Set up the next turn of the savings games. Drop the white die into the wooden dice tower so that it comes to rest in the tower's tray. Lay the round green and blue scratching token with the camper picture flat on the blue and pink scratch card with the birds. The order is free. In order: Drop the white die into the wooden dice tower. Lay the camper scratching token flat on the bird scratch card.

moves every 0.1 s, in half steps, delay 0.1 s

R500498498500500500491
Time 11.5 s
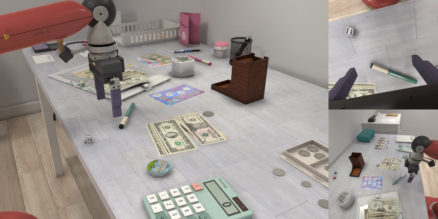C526 R462584435500600500452500588110e381549411

R497494492500504500500
R493490483500512500477
R487486470500520500500
R481486459500528500478
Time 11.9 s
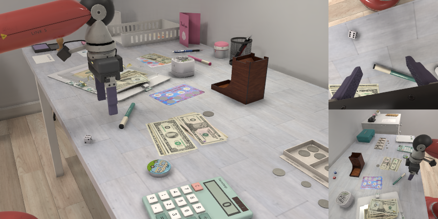C526 R460583432500600500460500592083e380549410

R475490449500534500500
R475494445500536500480
R475500445500536500500
R475506449500534500500
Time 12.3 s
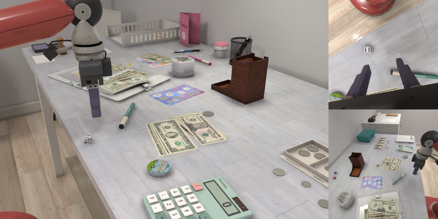C526 R455581421500600500485500599050e373548409

R479510457500528500500
R484512468500522500500
R493510481500514500500
R497502492
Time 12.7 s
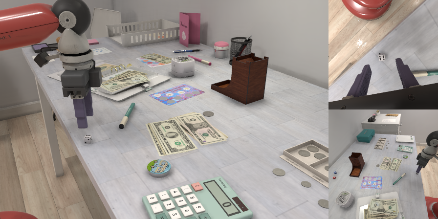C526 R452584414500600500503500600050e368548408

hold
hold
R500502498500500500495
R502518498500504500500
R502534498500508500489
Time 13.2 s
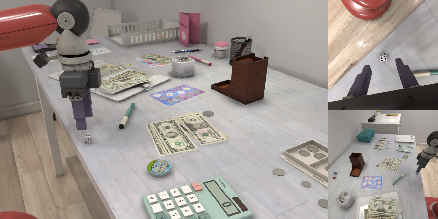C526 R452585414500600500504500600045e367548408

R502542500500506500500
R500542500500504500500
R500536500
R498526498
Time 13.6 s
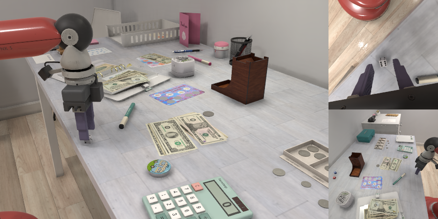C526 R452594414500600500508500600039e366548408

R498514498
R500504498502502500503
hold
R500498498500500500466
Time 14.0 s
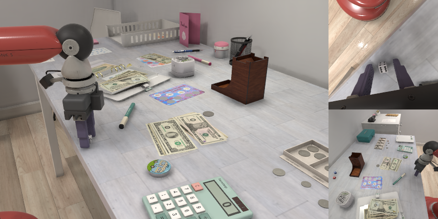C526 R452596414500600501508499600042e366548408

hold
hold
hold
hold
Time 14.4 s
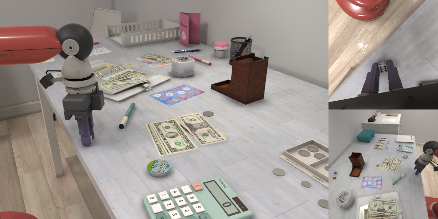C526 R452596414500600500508500600015e366548408

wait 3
R500494500
R500482500e498482500
R500466498e498464500
R500454498e498456500
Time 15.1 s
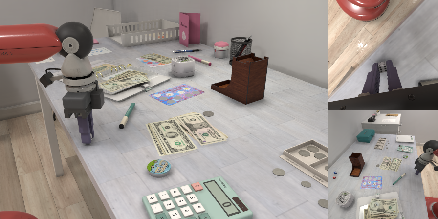C526 R452592414500600500508500600015e366544408

R500448498e500458500
R500450500e500458500
R500458498e498458500
R500470498e496458501
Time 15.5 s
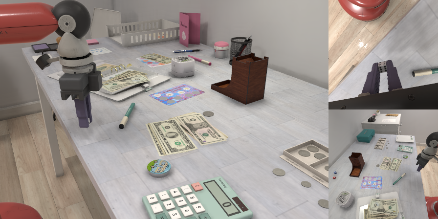C526 R452583414500600500508500600015e366535408

Re496474501
hold
hold
hold
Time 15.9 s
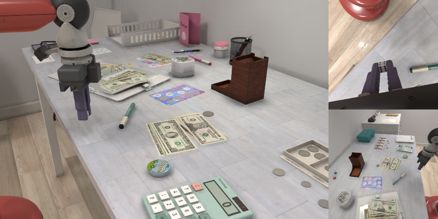C526 R452580414500600500508500600015e366532408

hold
R514484508501498492500
R534470519502496486500
R556462529503494479500
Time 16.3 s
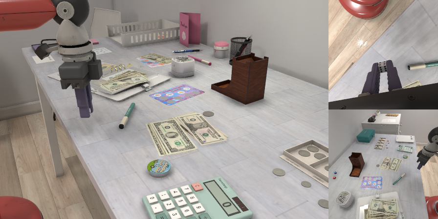C526 R457576417507600501506499600015e367532408

R575460538504490473500
R589462546505488469500
R592466549505490467500
R592470551506490464500
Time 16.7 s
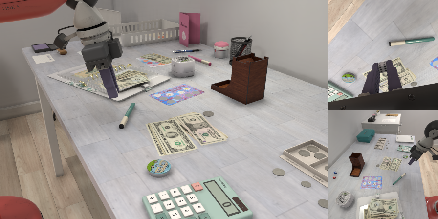C526 R473569425526596504499496600015e374532409

R594472553506490464500
R596476555504490465500
R596478555505488467500
R596480553506488466500
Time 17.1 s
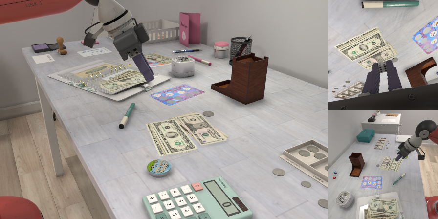C526 R494564437548587510489494599015e384533410

R596482553506490464500
R596484553504490465500
R596484553504488465500
R594486553506488464500
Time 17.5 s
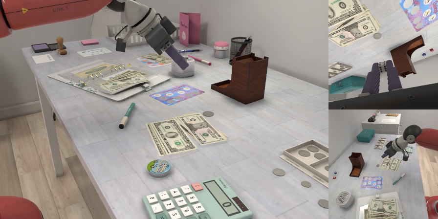C526 R516561449567572518480495598015e395535413

R594486551506490464500
R594490553504490465500
R594494553505490467500
R594498551506490473500
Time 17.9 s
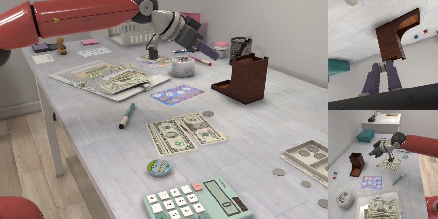C526 R536559461581553525471498596015e408541416

R591502547504492477500
R582508543502496486500
R571510537
R556510529
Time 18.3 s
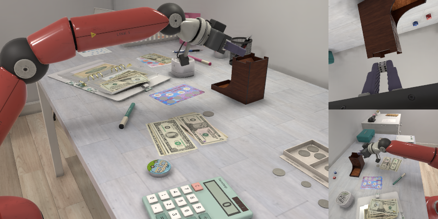C526 R555560470585544529468500595015e425552423

R542510519
R522504510
hold
hold
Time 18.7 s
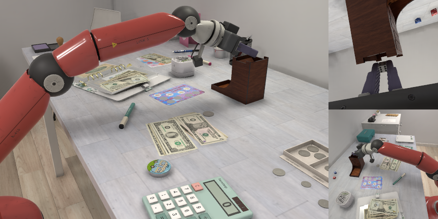C526 R561562473585544529468500595015e432559426

hold
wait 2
R497498496
hold
hold
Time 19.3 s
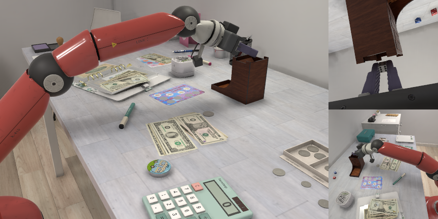C526 R561562473585544529468500595015e432558426

hold
R498498498500500498520
hold
hold
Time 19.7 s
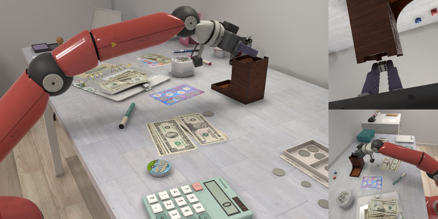C526 R560562473585543529468500595035e431558426

hold
hold
hold
hold
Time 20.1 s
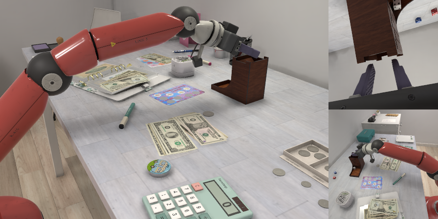C526 R560562473585543529468500595035e431558426

hold
hold
R480494489
R459490476500500502500
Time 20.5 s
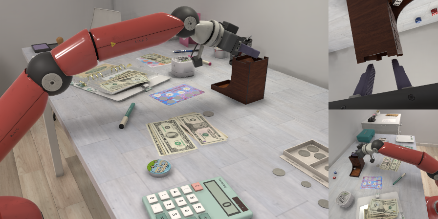C526 R560562473585543529468500595035e429556425

R440484455501502504500
R429490439499504508504
R424494426497506517500
R425500419496508523507
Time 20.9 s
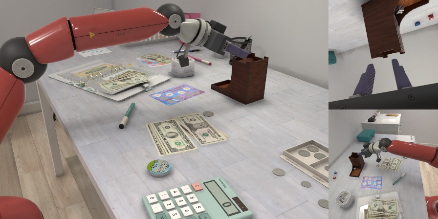C526 R547560462584547527470499595039e414544417

R431506416496510527500
R432510412494512527507
R434512410494512527500
R436514407495512529507
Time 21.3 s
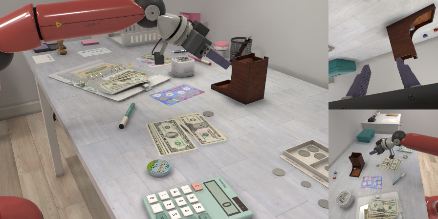C526 R531561444576563519478497597053e402538411

R439516405495512529500
R439518405497512529507
R440520407497512529500
R441520404495512529507
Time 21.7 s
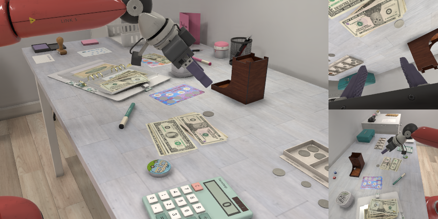C526 R516566422560579510489496599067e395536408

R443524406494510527500
R443528406494510527503
R443532406494512527500
R446536408496512525500
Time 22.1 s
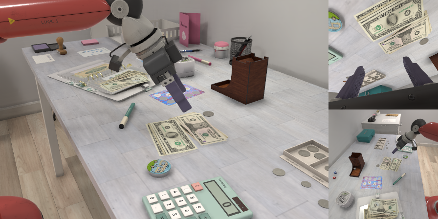C526 R505571404546589504496498600077e392535405

R449542415497508519500
R455548426498504513500
R467546447499502506500
R478538465
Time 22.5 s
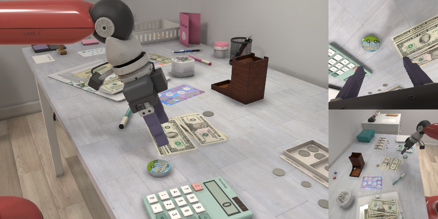C526 R495581387535594500502499600077e389534403

R489522484
hold
hold
hold
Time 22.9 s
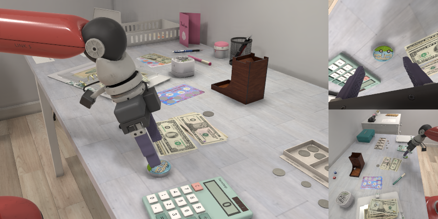C526 R493585384534594500502499600077e388534403

hold
hold
R498498500
hold
R498496500
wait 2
R502516500500500500497
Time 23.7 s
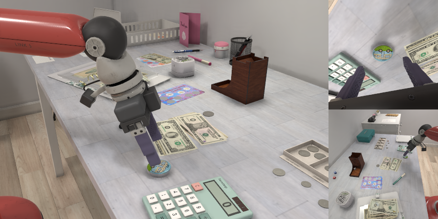C526 R493585384534594500502499600077e388534403

R506532501500500500493
R507538503
R504536501
R500528500
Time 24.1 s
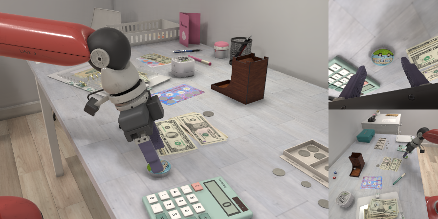C526 R495591385534594500502499600070e389534403

R498520500
R498508500
R498502500500500500503
hold
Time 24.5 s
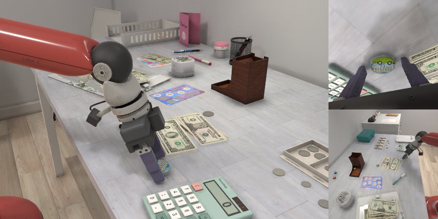C526 R495595385534594500502499600070e389534403

R500498498500500500467
hold
hold
R498498500
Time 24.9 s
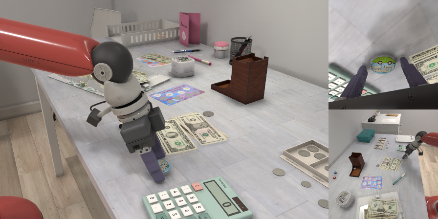C526 R495595385534594500502499600052e390534403

hold
hold
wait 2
R498486500
R498470500
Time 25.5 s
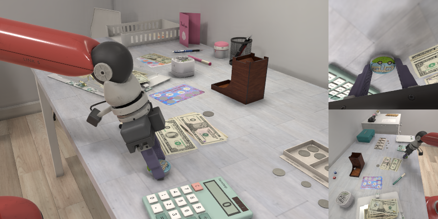C526 R495593385534594500502499600047e390534403

R497458505
R499452508
R500456510
R500466510
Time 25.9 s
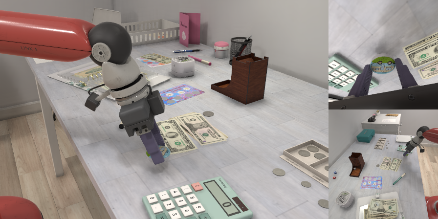C526 R495584387534594500502500600047e389534403

R499480506
R500492502
hold
hold
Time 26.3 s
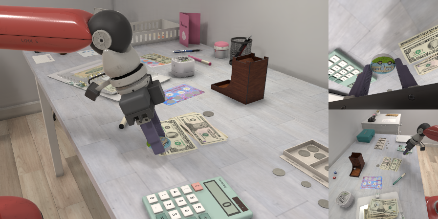C526 R495583387534594500502499600047e390534403

R497494521500496500500
R499488545500492500500
R498486571500488500500
R495488590500484500500
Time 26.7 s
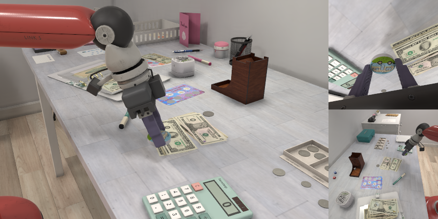C526 R495581399534594502495500600047e389534405

R493490603500480498500
R494494609500480500500
R496498608500480500500
R498500606500480500500
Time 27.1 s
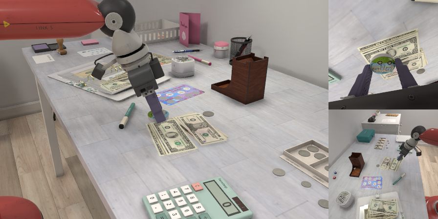C526 R494580422534594507480500598047e388534408

R500500608502480500500
R502502607502480500500e526508510
R504504607500480500500e532510511
R508506604500480500500
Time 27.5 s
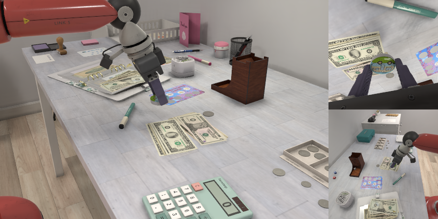C526 R495581443532594511467500594047e394535411

R512510606502480500500
R516512605502482500500
R521516602502484498500
R525522597500488498500
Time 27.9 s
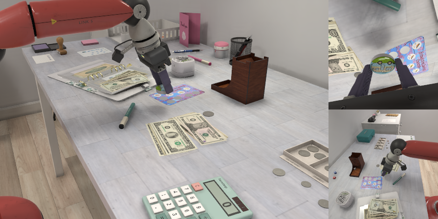C526 R499584466530594516454500589047e404539417

R528528582
R528532568
R524532547
R519532529
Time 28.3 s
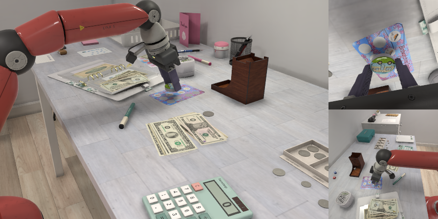C526 R505591482530594516452500588047e415546425

R513526514
R505520505
hold
R500502498500500500504
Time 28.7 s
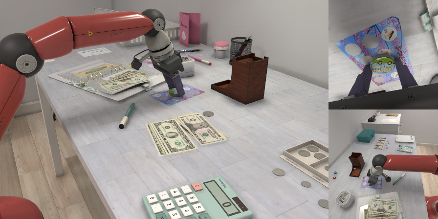C526 R507595484530594516453500588047e417547426

hold
hold
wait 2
R500502498500500500519
hold
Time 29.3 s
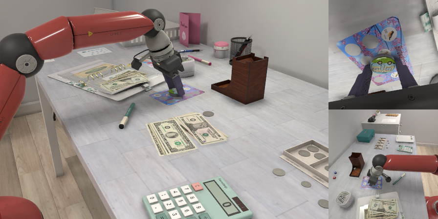C526 R507596484530594516452500588060e417547426

hold
hold
R497490496
R495476493
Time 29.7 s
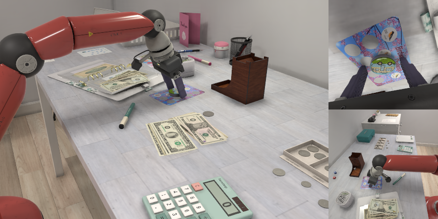C526 R507595484530594516452500588066e417547426

R490456491
R486436488501500504500
R489428486499500506500
R501428480495502509500
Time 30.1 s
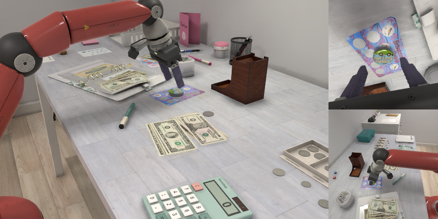C526 R505581481527595515453499588066e417547426

R510444476496502511500
R518468475497502509500
R517486479499502504500
hold
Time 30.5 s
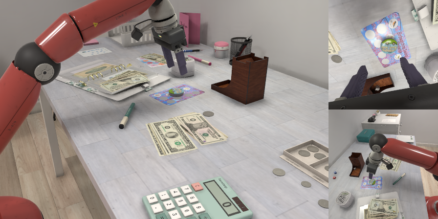C526 R508575477523596513454499589066e425554430

R501498496
hold
hold
hold
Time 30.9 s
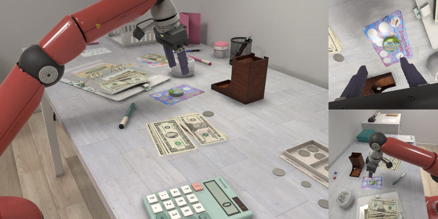C526 R508575477523596513454499589066e426555431

hold
hold
hold
hold
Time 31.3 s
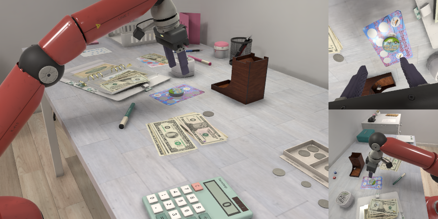C526 R508575477523596513454499589066e426555431

hold
hold
hold
hold
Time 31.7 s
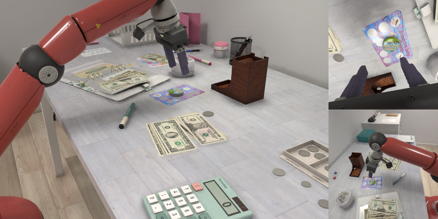C526 R508575477523596513454499589066e426555431

done
